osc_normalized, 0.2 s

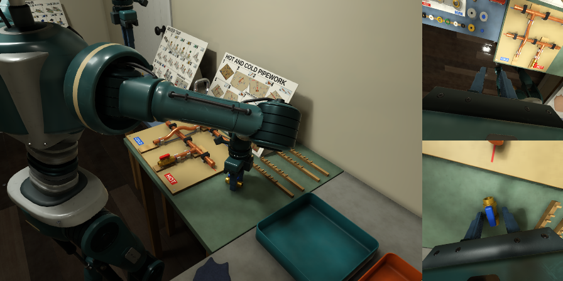R 344 -363 15, 0 0 -100, 100 4 0, 42. L 444 151 363, 0 0 -100, -40 -92 0, 30. Base. Camera -301 -658 683, 70 43 -58, 53 -85 1

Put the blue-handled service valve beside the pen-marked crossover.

[0.000, 0.000, 0.000, 0.000, 0.000, 0.005, 0.97, 0.000, 0.000, 0.000, 0.000, 0.000, 0.000, 0.45, 0.000, 0.000, 0.000]
